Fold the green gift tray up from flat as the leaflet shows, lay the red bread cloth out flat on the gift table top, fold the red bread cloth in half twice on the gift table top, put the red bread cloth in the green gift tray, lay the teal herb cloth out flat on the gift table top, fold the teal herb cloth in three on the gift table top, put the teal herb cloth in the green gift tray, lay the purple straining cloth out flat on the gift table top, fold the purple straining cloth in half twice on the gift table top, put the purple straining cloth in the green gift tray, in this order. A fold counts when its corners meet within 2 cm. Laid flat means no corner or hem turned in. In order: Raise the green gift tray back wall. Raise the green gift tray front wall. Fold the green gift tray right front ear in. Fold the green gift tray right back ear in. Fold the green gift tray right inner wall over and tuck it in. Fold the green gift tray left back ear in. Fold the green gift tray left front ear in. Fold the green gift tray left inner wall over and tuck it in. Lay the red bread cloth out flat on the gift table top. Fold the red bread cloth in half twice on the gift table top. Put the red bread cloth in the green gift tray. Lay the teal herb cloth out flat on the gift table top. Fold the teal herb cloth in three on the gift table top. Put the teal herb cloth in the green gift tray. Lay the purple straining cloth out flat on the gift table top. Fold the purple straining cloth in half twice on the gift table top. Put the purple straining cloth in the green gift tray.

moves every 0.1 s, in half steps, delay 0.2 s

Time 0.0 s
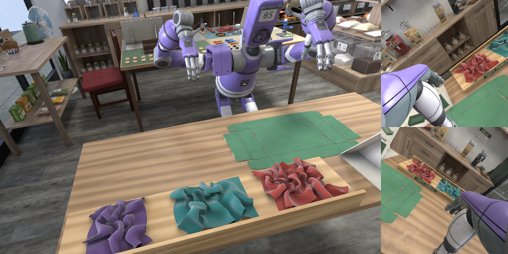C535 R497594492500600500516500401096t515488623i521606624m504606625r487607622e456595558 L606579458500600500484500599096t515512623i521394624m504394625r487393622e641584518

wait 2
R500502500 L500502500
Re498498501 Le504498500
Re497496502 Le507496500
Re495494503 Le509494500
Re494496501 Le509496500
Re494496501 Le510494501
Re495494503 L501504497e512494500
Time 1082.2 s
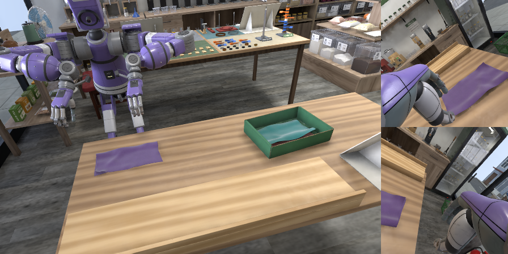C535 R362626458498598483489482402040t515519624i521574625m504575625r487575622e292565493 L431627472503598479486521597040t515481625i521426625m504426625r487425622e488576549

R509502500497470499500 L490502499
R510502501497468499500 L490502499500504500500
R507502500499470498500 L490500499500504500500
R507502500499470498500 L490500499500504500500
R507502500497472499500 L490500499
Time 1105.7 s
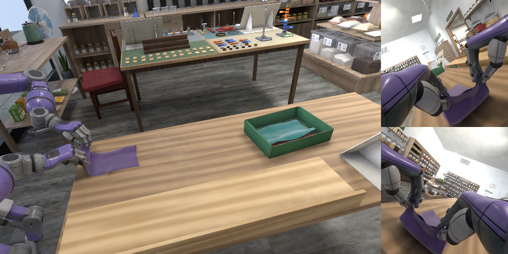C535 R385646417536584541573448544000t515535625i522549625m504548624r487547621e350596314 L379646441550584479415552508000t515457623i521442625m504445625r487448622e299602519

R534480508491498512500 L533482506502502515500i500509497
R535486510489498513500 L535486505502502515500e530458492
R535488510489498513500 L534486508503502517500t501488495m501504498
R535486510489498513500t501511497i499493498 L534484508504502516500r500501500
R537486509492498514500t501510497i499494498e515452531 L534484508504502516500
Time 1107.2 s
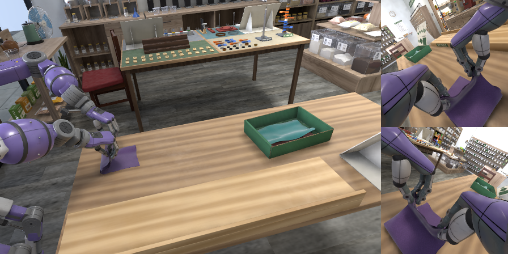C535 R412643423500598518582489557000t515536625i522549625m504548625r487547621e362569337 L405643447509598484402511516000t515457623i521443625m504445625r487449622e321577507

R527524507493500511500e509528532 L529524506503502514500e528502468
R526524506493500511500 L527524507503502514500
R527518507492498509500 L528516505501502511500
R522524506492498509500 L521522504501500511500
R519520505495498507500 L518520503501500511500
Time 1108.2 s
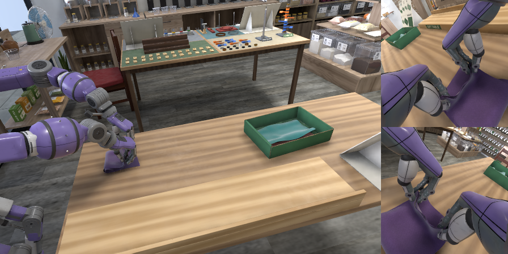C535 R423654426483598505580511560000t515536625i522549625m504548625r487547621e365580355 L416654449486598488403489519000t515457623i521443625m504445625r487449622e333583491

hold
hold
hold
hold
hold
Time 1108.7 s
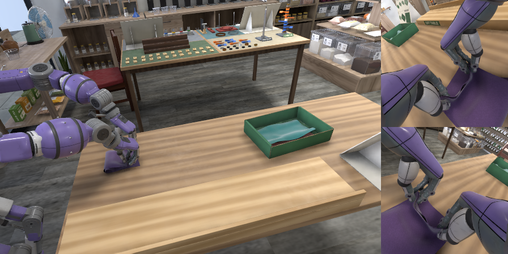C535 R425656427480598503579514559000t515536625i522549625m504548625r487547621e365583359 L418656450484598489403486519000t515457623i521443625m504445625r487449622e335585488

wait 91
R502502499499500503500 L504504502498498504500
R504506500500502507500 L506506503497498506500
R506508499499504510500 L506508503496498509500
R506508499499504510500 L505508504496496509500
R506508499500502509500 L505508504498496508500
R504506500500502507500 L505506504497496506500
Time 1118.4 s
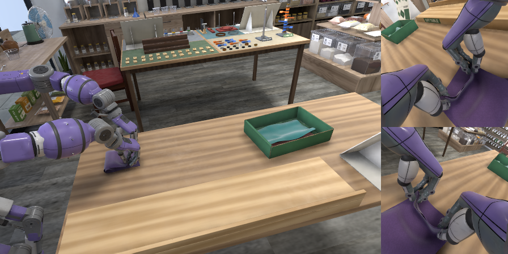C535 R425657427476597503580518558000t515536625i522549625m504548625r487547621e365585362 L419656450480597487403483518000t515457623i521443625m504445625r487449622e336587485

R504504500500502504500 L503504501498498504500
R502502499
hold
hold
hold
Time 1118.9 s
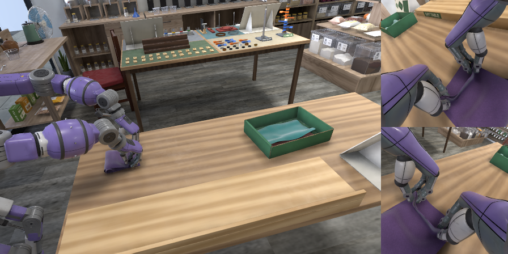C535 R426658427471596504579522557000t515536625i522549625m504548625r487547621e364588366 L419658450476596484404478517000t515457623i521443625m504445625r487449622e338589482

hold
L501500502
hold
L499502503
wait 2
Rt501511496i499493497
Rt501513496i498492497m500497498
Rt502515495i498491496
Rt502516495i498490496
Rt502518494i499489495m501496498
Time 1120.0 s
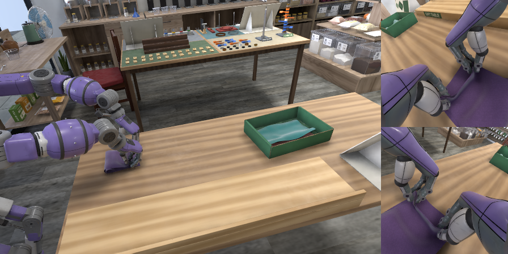C535 R426658427471596504580522557000t515536625i521549625m504547625r487547621e365588366 L419658451476596484404478516000t515457623i521443625m504445625r487449622e338589482

Rt503520493i499487495
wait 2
Rt501517494i496490496 L500500500
Rt500514495i496492496m500497498 L502500499
R504498502500502496500t500510497i497495498m500501499r500503501 L506498499500500496500t501493497i499506498m500502499r500498500
R509498504502502492500t500507498i498500499m500504500r500505500 L511498499501498490500t500502500i500501499m500498500r500494500
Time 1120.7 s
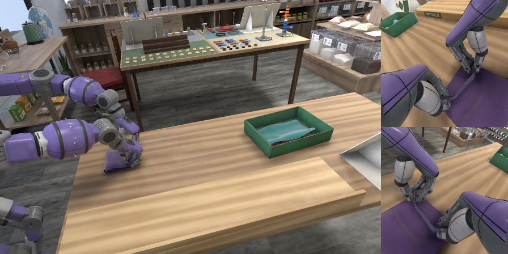C535 R426658427471596504580522557000t516537625i524549625m504547625r487547621e365588366 L419658451476596484404478516000t515457623i521443625m504445625r487449622e338589482

R509496504505502488500t500498499i500512501m500511500r500512501 L512498498503498489500t500513502i500493501m500491501r501492499
R509498504505502488500t500501500i499505500m500506501r500506500 L512496498500498488500t500509502i500497501m500495501r500493500
R510496506505502488500t500494500i499510499m500510500r500509500 L514496497500498488500t500512502i500492501m500492501r500490500
R509496508506502490500t500497500i499503499m500504500r501503500 L514496497500498488500t500503500i500499500m500498500r500495500
R510496506506502490500t500492500i500507500m500508500r500508500 L514498497500498488500t500507500i500494500m500493500r500492500e501492502
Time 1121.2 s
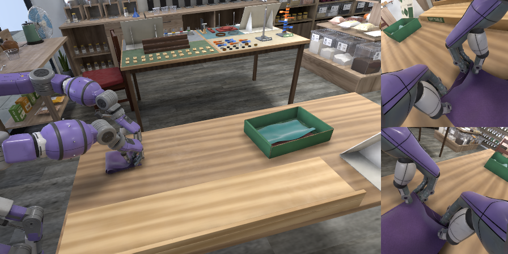C535 R428657427478597506582515555004t515538624i522557626m504556625r487557622e365587364 L422657450483597485402485515012t515466624i521439626m504439625r488441621e337589483

R509496504503502489500t500497500i500502500m500502500r500503500e501488495 L513496499502498487500t500501500i500499500m500500499r500499500
R509490504501500490500t500493500i500507500m500507500r500507500e502486499 L513490499501500490500t500506500i500494500m500495500r500495500
R510484506502500492500t500497500i500502500m500502500r500502500e500488500 L513484502500500493500t500502500i500499500m500499500r500499500
R514484504503502494500t500492500i500507500m500507500r500507500e500492500 L514484504500498493500t500507500i500493500m500493500r500493500
R514482501503502494500t500489500i500511500m500511500r500511500 L512480505502498492500t500509500i500492500m500491500r500491500
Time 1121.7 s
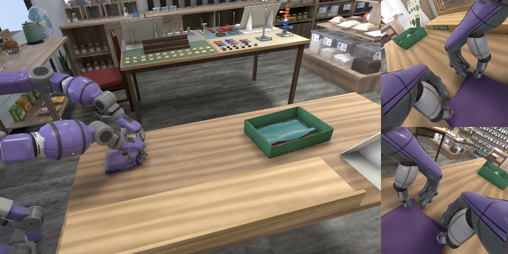C535 R431656429488599510584505555018t515531624i521563625m504563625r487564622e365585362 L426656450494599485401496514023t515472625i521434626m504434625r488433621e337587484

R507478496501500495500 L503478505501500495500t500508500
R500470491501500495500 L498468508500500496500r500496500
R496468489502500496500 L493468508500498496500
R493468488502500496500 L489468509500498496500
R475468477 L468470509500500496500
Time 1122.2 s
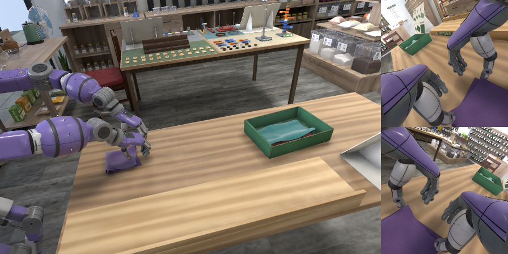C535 R434650429494599512584499554043t515518624i521576625m504576625r487576622e365581359 L428650452499599486401501513043t515482625i521424626m504424625r487423621e336584486

R453468467500500496500e493438439 L445470508502500496500
R440468460500502496500e489434433 L431468507502500496500
R437470462e485458430 L431468507e457460554
R439472461499500498500e481474430 L430472510502500499500e453464550
R447472464498500497500 L436470509503500498500e456468544
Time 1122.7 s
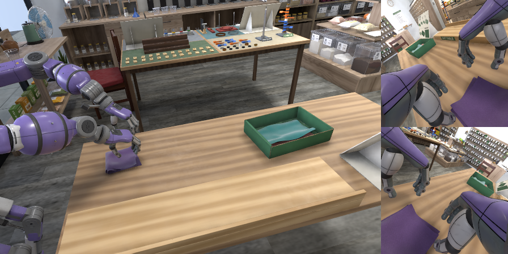C535 R427642423498599513584495554044t515518624i521577625m504577625r487577622e364568346 L420642454504599487401505512044t515483625i521424626m504423625r487423621e329575498

R467484478 L459484505502500499500
R486496492 L485496502
hold
hold
hold
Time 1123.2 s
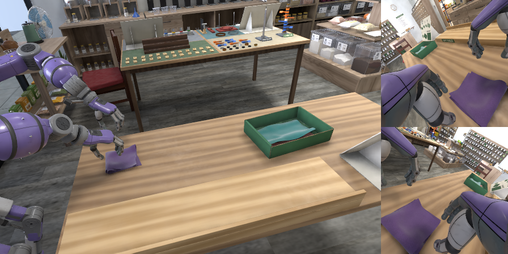C535 R415636415500599513584493553044t515518624i521577625m504577625r487577622e360563334 L405636456506599489401508512044t515483625i521424626m504423625r487423621e320569507

hold
hold
hold
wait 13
R509504492505492493500
R519508485510484485500
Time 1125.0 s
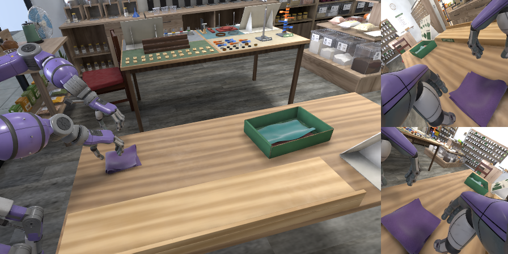C535 R415636415500599512584494553044t515518624i521577625m504577625r487577622e360563334 L405636456506599489401507512044t515483625i521424626m504423625r487423621e320569507

R525510479512480481500
R526510481512480481500
R526510481511482482500
R524510482511482482500
R527510482512482481500
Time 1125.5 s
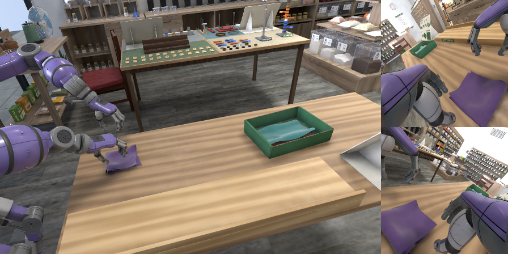C535 R419638412508598520576481562044t515518624i521577625m504577625r487577622e359568328 L405636455506599489401507512044t515483625i521424626m504423625r487423621e320569507

R530512483512482481500e505478520
R526512485515480482500e509478532
R521514488516478484500e510502522
R518520487516480488500e508534509 Le500500500
R519518489516480488500e507548505
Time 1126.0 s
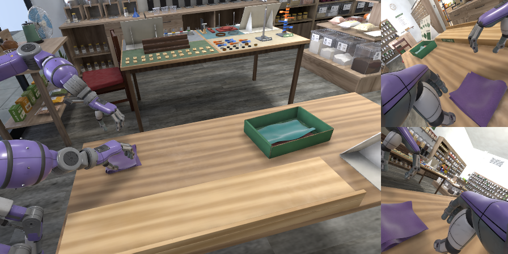C535 R427640408520592532560462571044t515518624i521577625m504577625r487577622e360566330 L406636455506599489401507512044t515483625i521424626m504423625r487423621e320569507

R517524490515480487500e507558505 L500500500
R520522491517480486500e506564510
R520524491517480486500e505570518
R520516491517482486500e504568523
R510516494509488492500
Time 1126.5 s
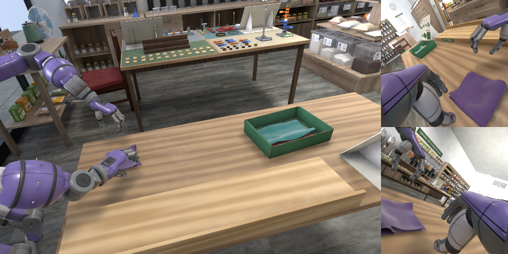C535 R432646405523583551538444573044t515518624i521577625m504577625r487577622e362579333 L405637456505599489401507512044t515483625i521424626m504423625r487423621e320569507

hold
R500500500
hold
hold
hold
